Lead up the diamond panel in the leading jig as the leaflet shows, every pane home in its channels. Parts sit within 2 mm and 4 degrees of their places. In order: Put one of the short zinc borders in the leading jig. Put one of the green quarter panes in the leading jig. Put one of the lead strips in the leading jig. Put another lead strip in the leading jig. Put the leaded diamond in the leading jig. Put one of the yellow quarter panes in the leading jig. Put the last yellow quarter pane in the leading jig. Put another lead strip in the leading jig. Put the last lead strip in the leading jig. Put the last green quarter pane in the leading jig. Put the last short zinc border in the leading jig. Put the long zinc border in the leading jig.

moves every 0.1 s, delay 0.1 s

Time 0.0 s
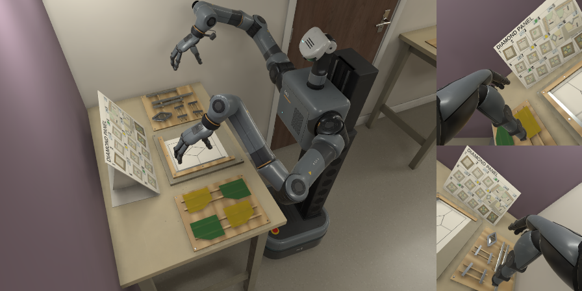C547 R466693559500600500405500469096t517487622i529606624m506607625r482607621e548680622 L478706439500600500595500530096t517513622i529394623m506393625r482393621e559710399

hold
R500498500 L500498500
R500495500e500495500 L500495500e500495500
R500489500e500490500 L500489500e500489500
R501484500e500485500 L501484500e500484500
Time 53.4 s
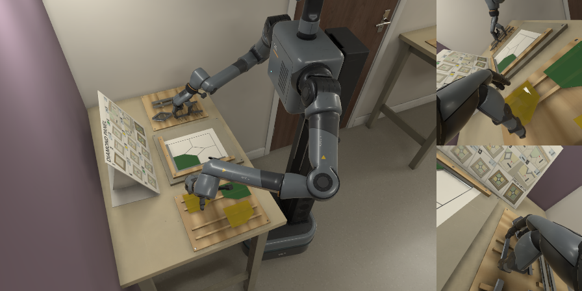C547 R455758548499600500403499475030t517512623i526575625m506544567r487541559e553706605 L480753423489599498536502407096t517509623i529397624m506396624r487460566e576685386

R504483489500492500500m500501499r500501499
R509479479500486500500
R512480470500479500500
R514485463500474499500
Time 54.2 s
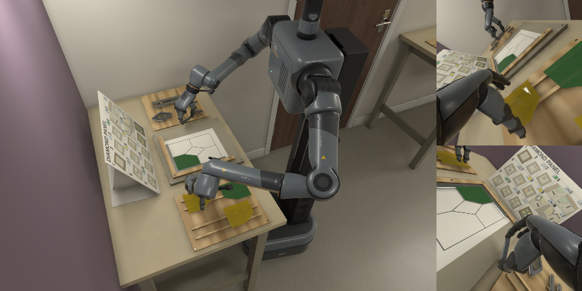C547 R464748524498600500432499427031t517512623i526575625m506545565r487542558e539699608 L480753423489599498536502407096t517509623i529397624m506396624r487460566e576685386

R517499455499470500500
R517498454499471500500
R516499455500471499500
R516499455500470499500
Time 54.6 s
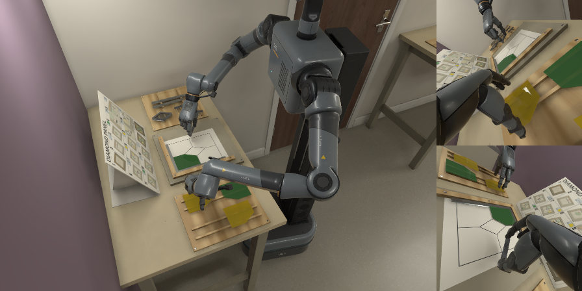C547 R471748505499600499470499405031t517512623i526575625m506545565r487542558e525698601 L480753423489599498536502407096t517509623i529397624m506396624r487460566e576685386

R515501458499472500500
R514504462499474500500
R512510468500479499500
R508516475500484499500
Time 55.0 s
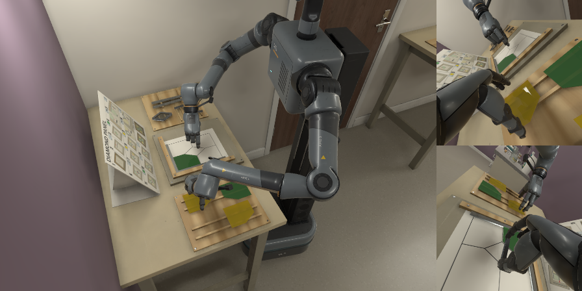C547 R477749487500600499510499401031t517512623i526575625m506545565r487542558e513698588 L480753422489599498536502407096t517509623i529397624m506396624r487460566e576685386

R505518484499489500500
R503516491499493500500
R502512496500497500500
R501507499
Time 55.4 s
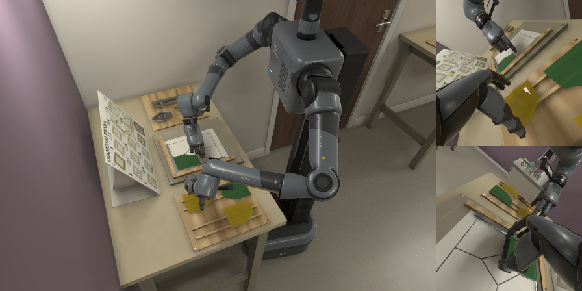C547 R479756481501600499525498403031t517512623i526575625m506545565r487542558e511699581 L480753422489599498536502407096t517509623i529397624m506396624r487460566e576685386

hold
R500501501
hold
hold
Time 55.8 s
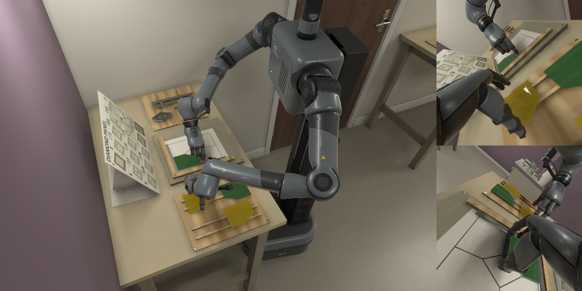C547 R479758481500600499525499403031t517512623i526575625m506545565r487542558e511699581 L480753422489599498536502407096t517509623i529397624m506396624r487460566e576685386

Rt501505500i500494499
Rt500502500i500498500
Rt500499500i500501500
Rt500499500i500502500
Rt500498500i500502500
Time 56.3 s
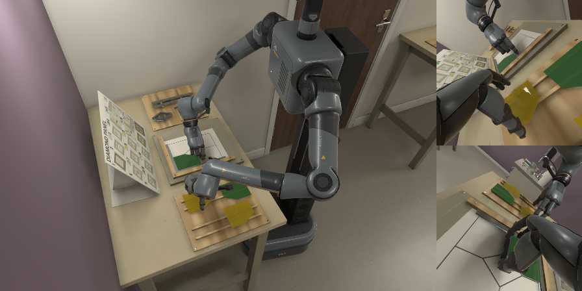C547 R479758481500600499525499403033t517511624i526577625m506545565r487542558e511699582 L480753423489599498536502407096t517509623i529397624m506396624r487460566e576685386

Rt500498500i500502500
Rt500496500i500504500
Rt500498500i500505500m500499504r500499503
Rt500499500m500500506r500499505
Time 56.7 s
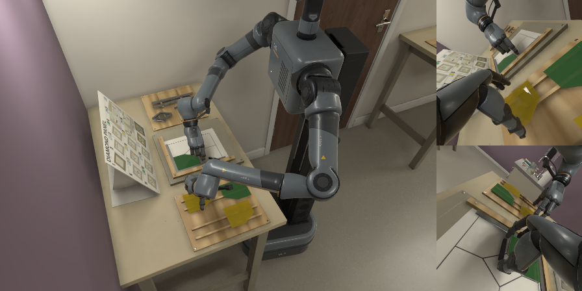C547 R479758481500600499525499403037t517508624i527580625m506545565r487542558e511699582 L480753423489599498536502407096t517509623i529397624m506396624r487460566e576685386

Rt500501500m500500506r500499505
Rm500500505r500499505
R500500501499500500500m500499504r500499504
R500499501497500499500
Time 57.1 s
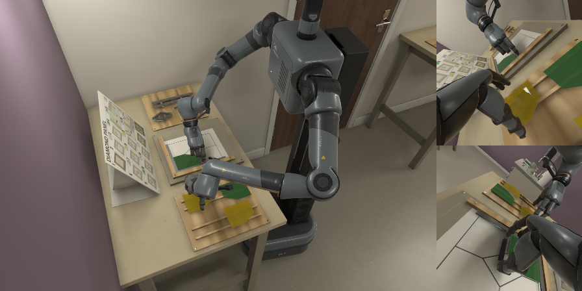C547 R479758481500600499525499403038t517509624i527583625m506544573r487541565e512699582 L480753422489599498536502407096t517509623i529397624m506396624r487460566e576685386

R500498502492500498500
R499497503487500497500
R499497503486500496500
R501497499487500496500
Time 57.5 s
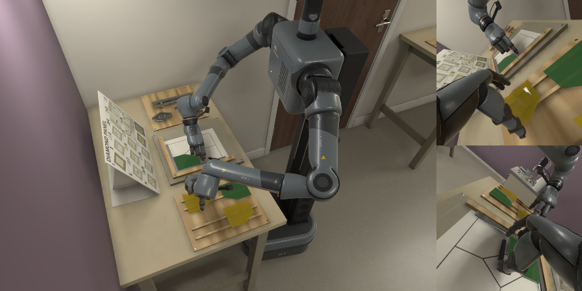C547 R479757482503599485525485404037t517509624i527583625m506543574r487540566e515701585 L480753422489599498536502407096t517509623i529397624m506396624r487460566e576685386

R504499493491500497500
R506500488
R506501487
R505501489t500501500
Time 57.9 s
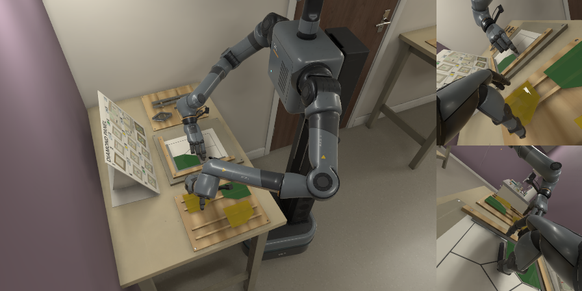C547 R481756478507597475524474407037t517509623i527583625m506543574r487540566e516703584 L480753423489599498536502407096t517509623i529397624m506396624r487460566e576685386

R503501493
R502501495
hold
R501501500
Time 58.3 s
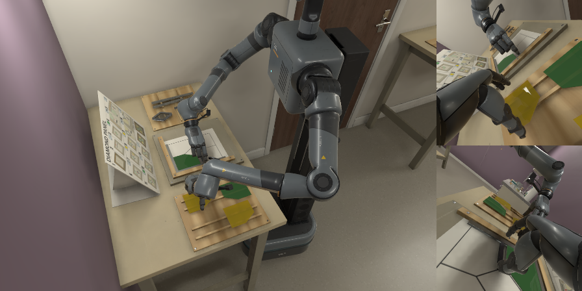C547 R482756475507597475524474406038t517509623i527583625m506543574r487540566e516703583 L480753423489599498536502407096t517509623i529397624m506396624r487460566e576685386

R500501503
R500501506t501502500
R505501507
R511500506t501500500
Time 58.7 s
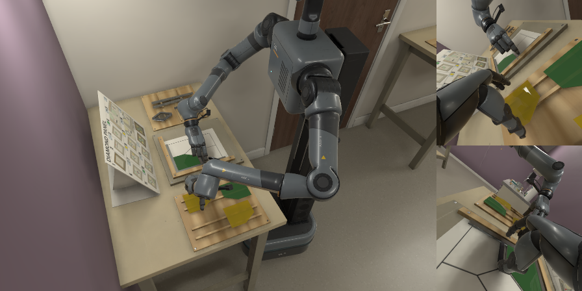C547 R482756477506597475524474406035t517511623i527583625m506543574r487540566e517703585 L480753422489599498536502407096t517509623i529397624m506396624r487460566e576685386

R515500498t501499500
R514500490
R511500483t500499500
R504500480t500499500
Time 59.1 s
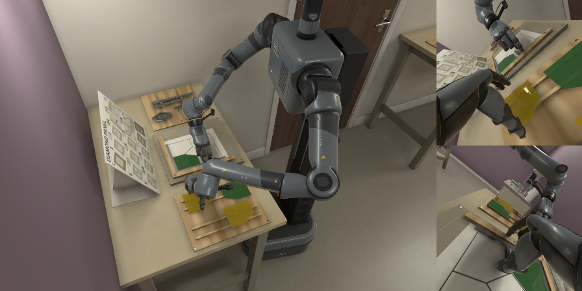C547 R487756475507597475524474406036t517510623i527583625m506543574r487540566e519704584 L480753423489599498536502407096t517509623i529397624m506396624r487460566e576685386

R497500484
R492501489t500499501
R490501493
R491500495t499499500
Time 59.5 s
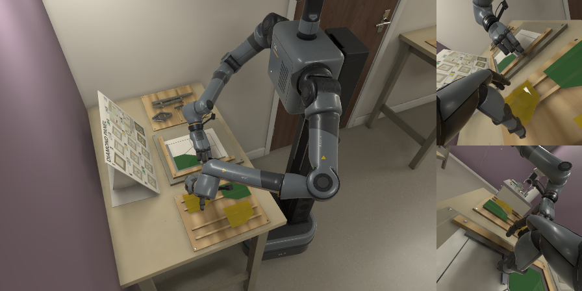C547 R486756469507597475524474406037t518510624i527583625m506543574r487540566e516705578 L480753422489599498536502407096t517509623i529397624m506396624r487460566e576685386

R493501497
Rt498499500
Rt498499500
hold
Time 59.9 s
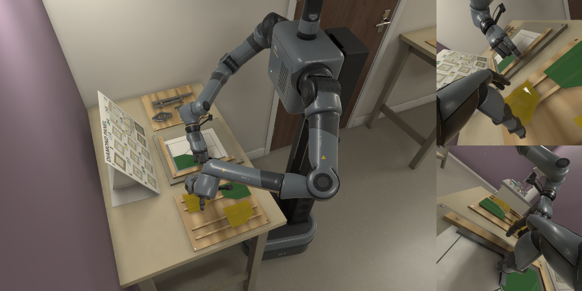C547 R484756467507597475524474406037t518509624i527583625m506543574r487540566e515704577 L480753422489599498536502407096t517509623i529397624m506396624r487460566e576685386

R502501502
R505498503
R506491503
R506484503
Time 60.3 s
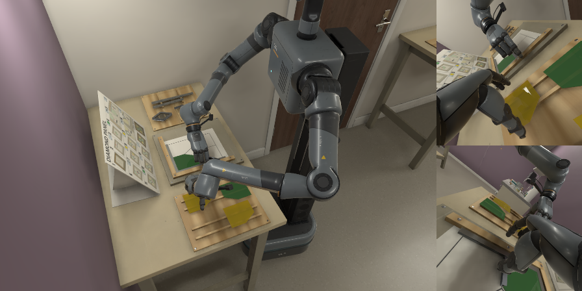C547 R485755468507597475524474406037t516509624i527583625m506543574r487540566e516704579 L480753422489599498536502407096t517509623i529397624m506396624r487460566e576685386

R505482503t501500500
R503485502
R501491501
hold
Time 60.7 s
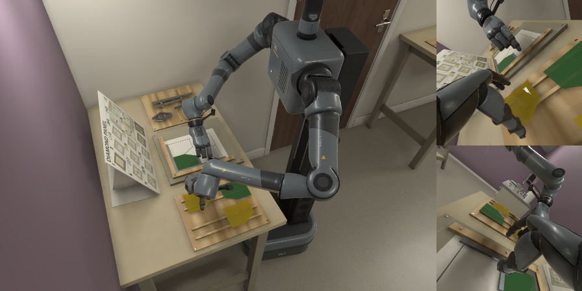C547 R487748469506597475524474406037t517509624i527583625m506543574r487540566e516703581 L480753423489599498536502407096t517509623i529397624m506396624r487460566e576685386

hold
hold
R500500505500503500500t500498500i500503500
R499500511501507500500
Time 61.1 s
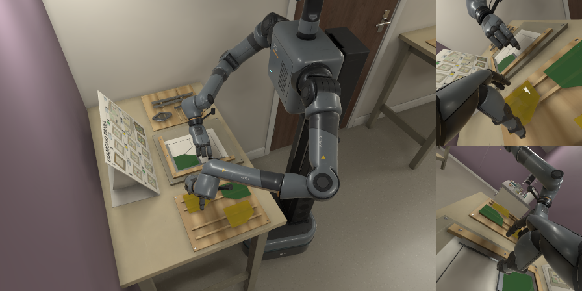C547 R487748469507597475524474406037t517509624i527583625m506543574r487540566e516703582 L480753422489599498536502407096t517509623i529397624m506396624r487460566e576685386

R497500521502512501500
R497501530502517501500
R495501539503522500500
R494500544504525500500
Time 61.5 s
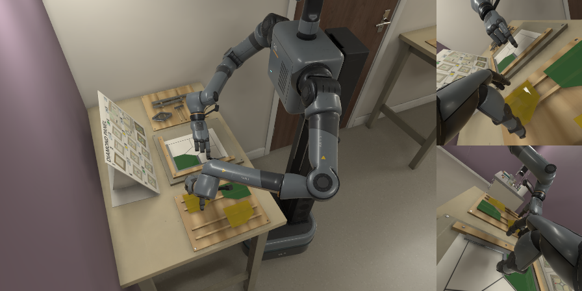C547 R485749480501597477504477403040t517507624i527586625m506543574r487540566e526704594 L480753422489599498536502407096t517509623i529397624m506396624r487460566e576685386

R494500546504527500500
R495500546504528499500e548506523
R494500546504528499500e549506517
R493501547504528499500e547504513
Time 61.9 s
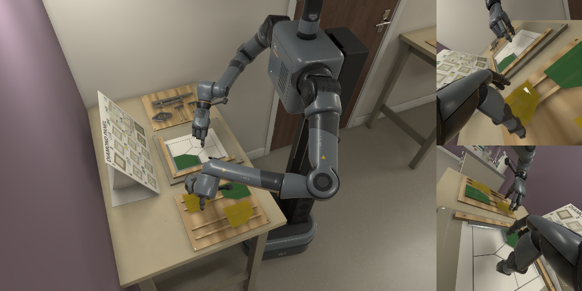C547 R483748500494598483465482408040t517507624i527586625m506543574r487540566e545705604 L480753423489599498536502407096t517509623i529397624m506396624r487460566e576685386

R493501547504527498500e544503508
R492501548504527498500
R492501548504528498500
R492501548503528497500
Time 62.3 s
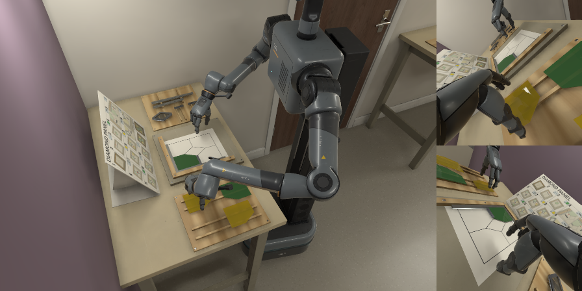C547 R480748520492599491431488429040t517507624i527586625m506543574r487540566e563706607 L480753423489599498536502407096t517509623i529397624m506396624r487460566e576685386

R492501547503528497500
R492501547503527497500
R492502546503526496500
R493503543502525496500
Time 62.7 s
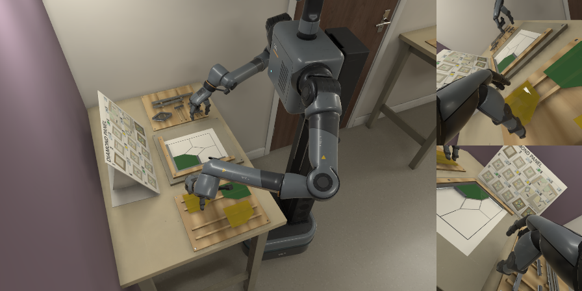C547 R477748541494600497408493462040t517507624i527586625m506543574r487540566e575707604 L480753422489599498536502407096t517509623i529397624m506396624r487460566e576685386

R494505535502521497500
R496505527501516498500
R497504518501511498500
R498503511501506499500
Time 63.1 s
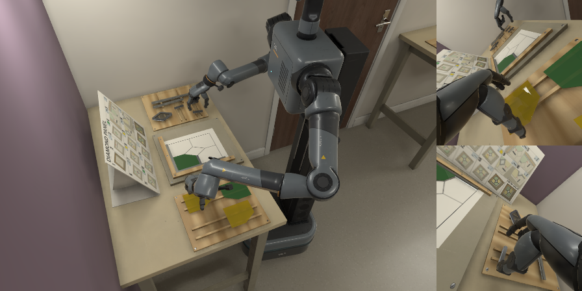C547 R475750555498600499401498489040t517507624i527586625m506543574r487540566e579709601 L480753423489599498536502407096t517509623i529397624m506396624r487460566e576685386

R498501505501503500500
hold
hold
hold
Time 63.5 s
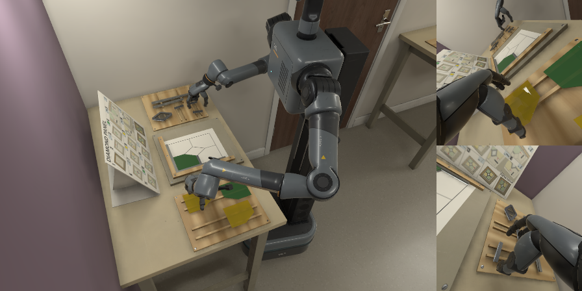C547 R475750557498600500400498493040t517507624i527586625m506543574r487540566e579709600 L480753423489599498536502407096t517509623i529397624m506396624r487460566e576685386

R500505500
R500511500
R500515500
R500517500
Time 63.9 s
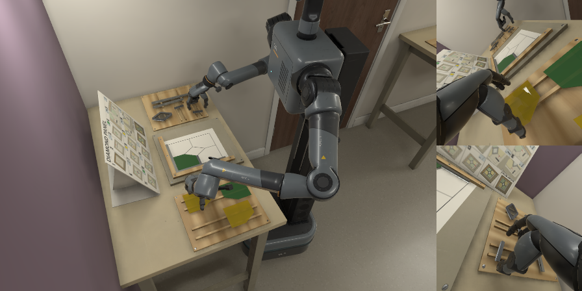C547 R475754557498600500400498493040t517507624i527586625m506543574r487540566e579710599 L480753423489599498536502407096t517509623i529397624m506396624r487460566e576685386

R500514500
R500510500
R500505500
hold
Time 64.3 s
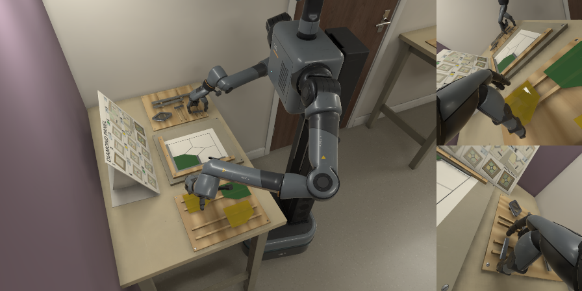C547 R474759557498600500400498493040t517507624i527586625m506543574r487540566e580710598 L480753423489599498536502407096t517509623i529397624m506396624r487460566e576685386

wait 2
Rt500503500i499495500
hold
Rt500503500
Rt500502500i500495500
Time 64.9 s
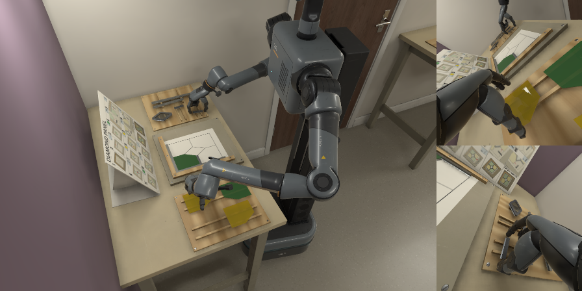C547 R474759557498600500400498493036t517509624i527581625m506543574r487540566e580710598 L480753423489599498536502407096t517509623i529397624m506396624r487460566e576685386

Rt500502500i500495500
Rt500502500i500495500
Rt500503500i500495500
Rt500499500i500499500
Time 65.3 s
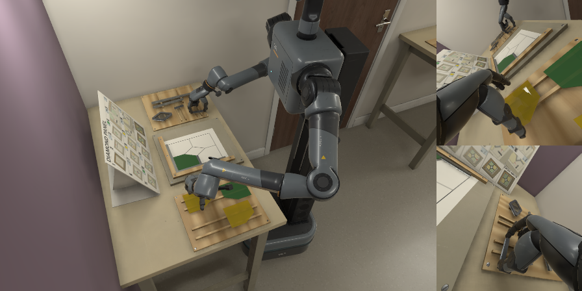C547 R474759557498600500400498493032t517511624i526576625m506543574r487540566e580710598 L480753423489599498536502407096t517509623i529397624m506396624r487460566e576685386

Rt500503500i500496500r500500499
Rt500506500i499494499m500500497r500500497
hold
Rt501508499i500493499m500500497r500500497
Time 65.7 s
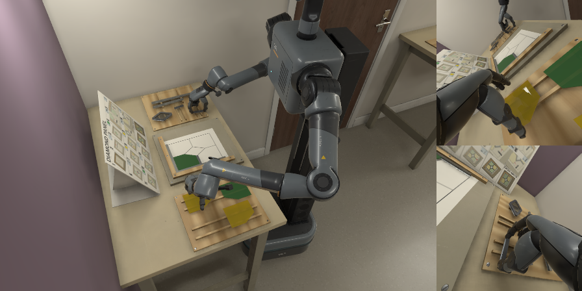C547 R474759557498600500400498493031t516511624i526575625m506543572r487540564e580710598 L480753423489599498536502407096t517509623i529397624m506396624r487460566e576685386

Rm500500497r500500497
Rm500500497r500500497
Rm500500497r500500497
hold
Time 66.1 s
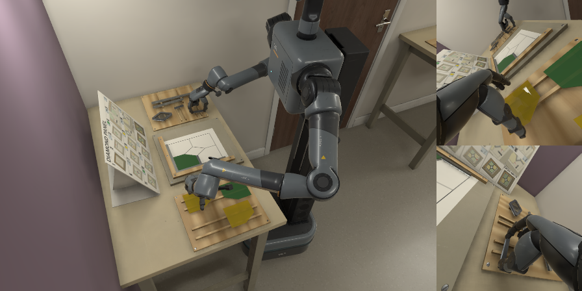C547 R474759557498600500400498493030t516512623i526575625m506543569r487540561e580710598 L480753423489599498536502407096t517509623i529397624m506396624r487460566e576685386

R500497499m500500497r500501498
R500494499
R499488494
R497481486500499500500m500501499r500501499
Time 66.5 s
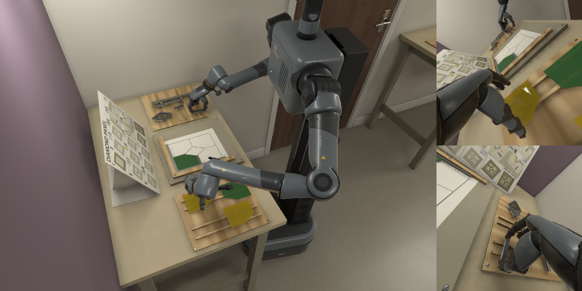C547 R474756556498600500400498493030t516512623i526575625m506543566r487541559e579710598 L480753423489599498536502407096t517509623i529397624m506396624r487460566e576685386

R495479474500498500500
R491482462500497500500
R488487452500496499500
R488492446500495499500
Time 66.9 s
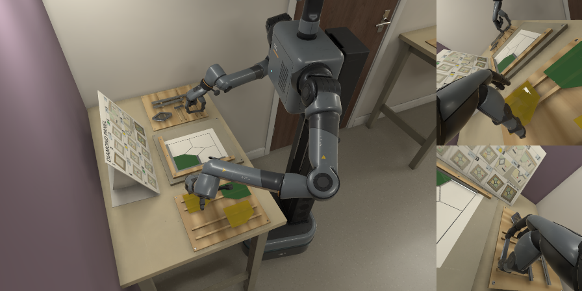C547 R471748540499600500401499489031t516512623i526575625m506544565r487542558e569715593 L480753423489599498536502407096t517509623i529397624m506396624r487460566e576685386

R488497443500495500500
R487500442499496500500e465511470
R487502442499496500500
R488502441500495500500
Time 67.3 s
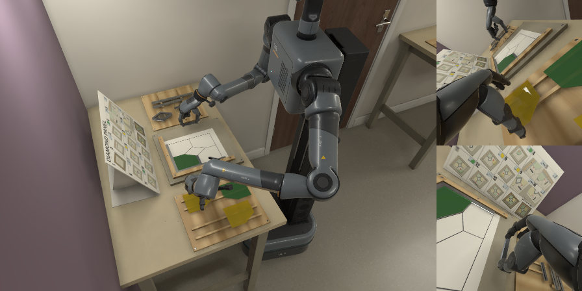C547 R465748516499600500402499482031t516512623i526575625m506544565r487542558e554720580 L480753423489599498536502407096t517509623i529397624m506396624r487460566e576685386

R490503444500496500500
R491504448499496501500
R493508458499497501500
R495513468499497500500e480496488
